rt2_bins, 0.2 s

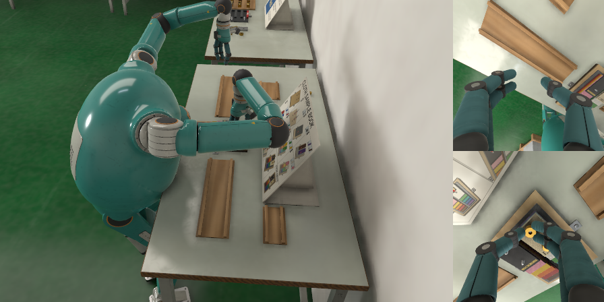R 395 6 912, -1 1 -100, -92 -39 0, 10, tips 0 -14 145, 12 13 146, -12 15 146. L 450 380 1042, -1 0 -100, 13 -99 0, 40, tips 0 29 145, 12 -28 146, -12 -28 146. Base. Camera -58 -1113 1813, 26 72 -64, 94 -33 1

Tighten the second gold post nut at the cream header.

0 128 127 127 128 128 50 255 128 129 128 128 127 128 128 127 128 128 128 128 128 128 128 175 128 128 128 128 128 128 128 128 128 128 128 128
